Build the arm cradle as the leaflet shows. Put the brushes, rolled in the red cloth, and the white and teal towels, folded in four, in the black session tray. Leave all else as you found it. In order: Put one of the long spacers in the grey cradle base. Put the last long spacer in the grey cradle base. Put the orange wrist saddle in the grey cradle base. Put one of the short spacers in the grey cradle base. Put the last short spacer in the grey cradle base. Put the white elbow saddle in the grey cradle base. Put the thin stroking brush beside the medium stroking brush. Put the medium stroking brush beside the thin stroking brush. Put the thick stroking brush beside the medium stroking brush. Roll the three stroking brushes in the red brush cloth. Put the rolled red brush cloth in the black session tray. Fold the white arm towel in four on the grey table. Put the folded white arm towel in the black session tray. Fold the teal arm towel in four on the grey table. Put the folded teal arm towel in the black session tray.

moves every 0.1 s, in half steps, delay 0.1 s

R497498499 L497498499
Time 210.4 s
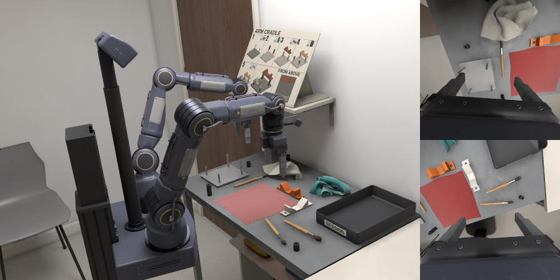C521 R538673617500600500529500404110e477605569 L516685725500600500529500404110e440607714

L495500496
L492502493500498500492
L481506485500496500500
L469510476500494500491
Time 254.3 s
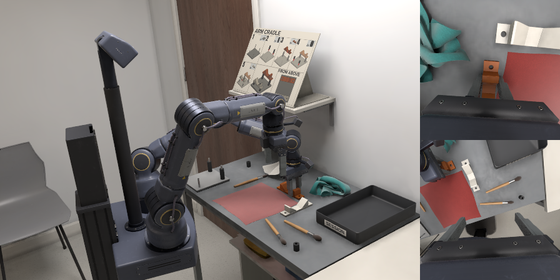C521 R538673617500600500529500404110e477604569 L562729673500600500415500447032e489643687

hold
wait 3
L497492499
L496486497
L491476500
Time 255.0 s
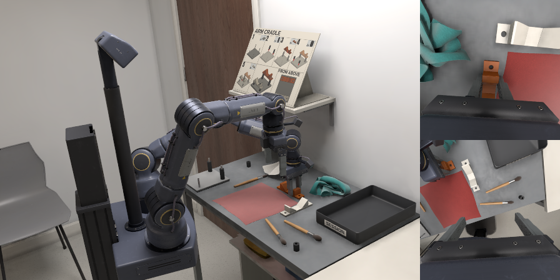C521 R539673617500600500529500404110e477604569 L562728673500600500415500447031e489643687

L484468504
L469464505
L454464507
L443464508
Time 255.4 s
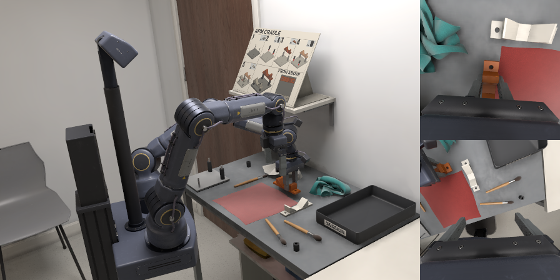C521 R539673617500600500529500404110e477604569 L555721674500600500415500447031e484634690

L439466508
L437468509
L439470513
L441470516
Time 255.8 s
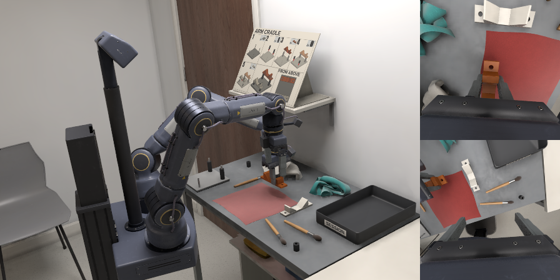C521 R538673617500600500529500404110e477605569 L542714676500600500415500447031e473622694

L441470516
L440472519
L439474522
L439474526
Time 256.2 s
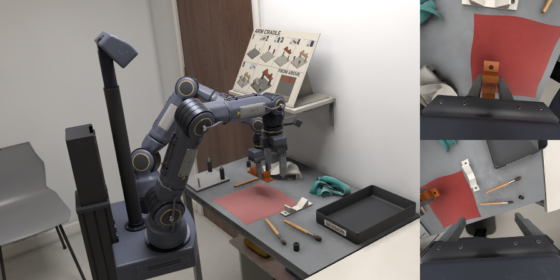C521 R538673617500600500529500404110e477605569 L529708680500600500415500447031e462613698

L439474526
L441474525
L442474527
L443482533
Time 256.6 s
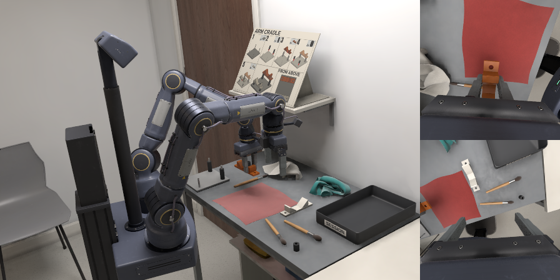C521 R538673617500600500529500404110e477605569 L516703686500600500415500447031e449607703

L447490540
L451496549
L459500554
L460502556
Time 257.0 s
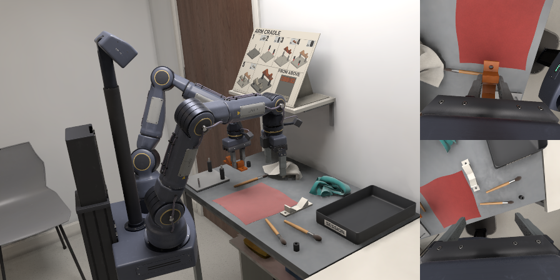C521 R538673617500600500529500404110e477605569 L506702696500600500415500447031e439604707

L459502554
L456502558
L456500558
L460500556
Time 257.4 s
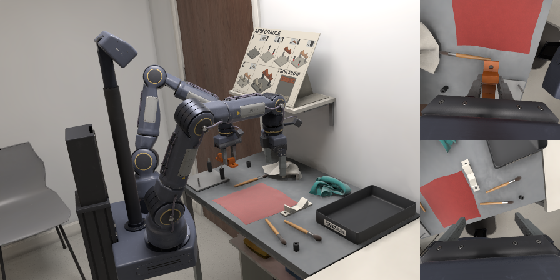C521 R538673617500600500529500404110e477605569 L497703709500600500415500447031e430603711

L461502555
L465502553
L466504550
L469508544
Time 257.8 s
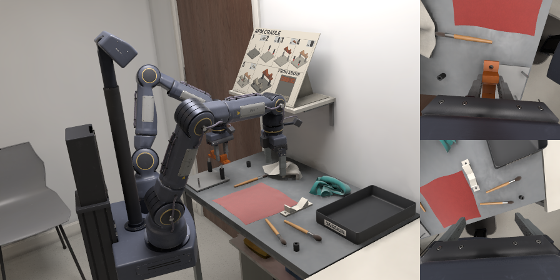C521 R538673617500600500529500404110e477605569 L489704721500600499415500447031e424603712

L477508533
L485506522
L490502515
L495500507
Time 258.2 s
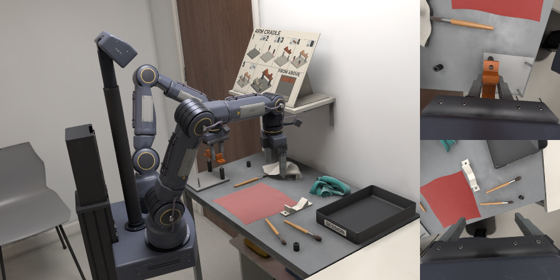C521 R538673617500600500529500404110e477605569 L485705726500600500415500447031e422603713

hold
hold
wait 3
L498498496
hold
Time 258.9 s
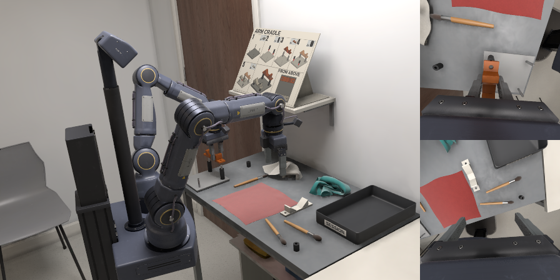C521 R538673617500600500529500404110e477605569 L485705727500600500415500447031e422603713

L499498498
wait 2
L500500500
L500502500
L499504498
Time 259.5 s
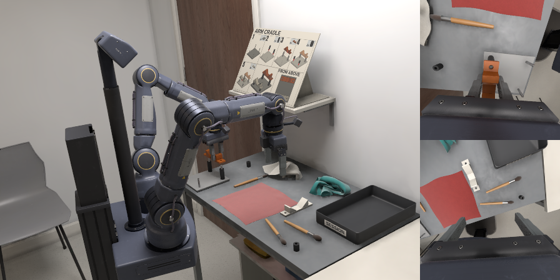C521 R538673617500600500529500404110e477605569 L486706727500600500415500447031e422603713

L498504496
L499504498500502500500
L499506498
L499508498
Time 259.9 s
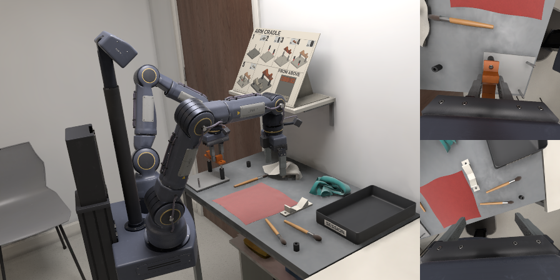C521 R538673617500600500529500404110e477605569 L486707726500600500415499448031e423603713

L499506498502502499500
hold
L499500498
hold
hold
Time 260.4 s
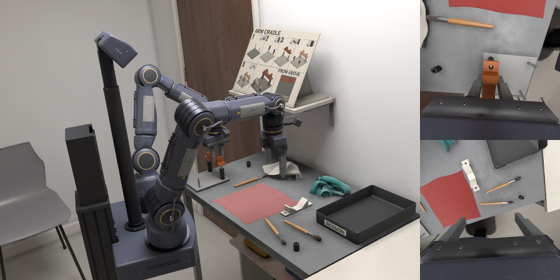C521 R538673617500600500529500404110e477605569 L486708726500600500414500449031e424603713

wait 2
L497498499
L496500500
L496500500500502500500
L498502501
L500502500
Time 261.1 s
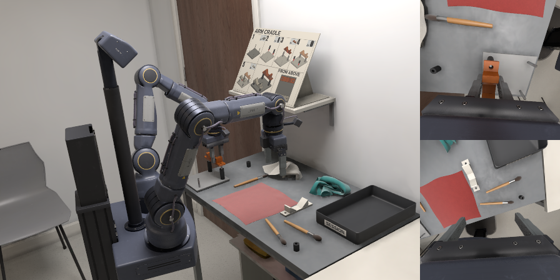C521 R538673617500600500529500404110e477605569 L485709726500600500414500449031e424603713

L499502498
L499502498
L499502498
L497504499
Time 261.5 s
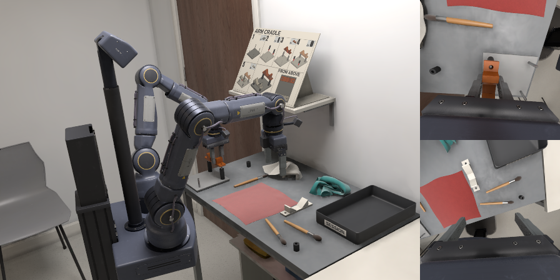C521 R538673617500600500529500404110e477605569 L486710726500600500414500449031e425603714

L497504499
hold
L499502498
L499502498
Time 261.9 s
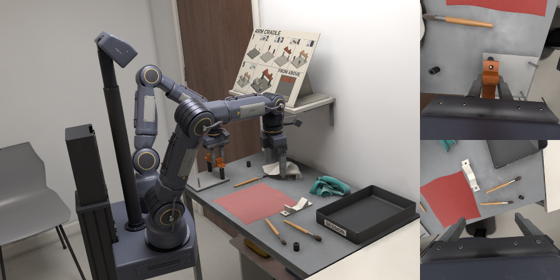C521 R538673617500600500529500404110e477605569 L486711726500600500414500449031e425603714

hold
L498500501
hold
hold
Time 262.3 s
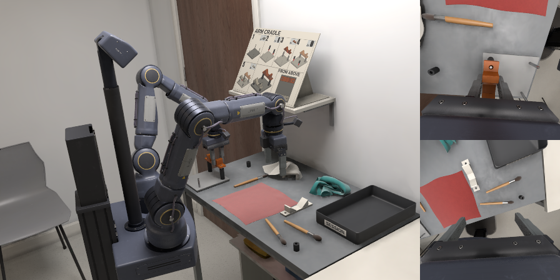C521 R538673617500600500529500404110e477605569 L486711726500600500414500449031e425604714

L499498498
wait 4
L497502499
L497504499
L497506499
L499506498
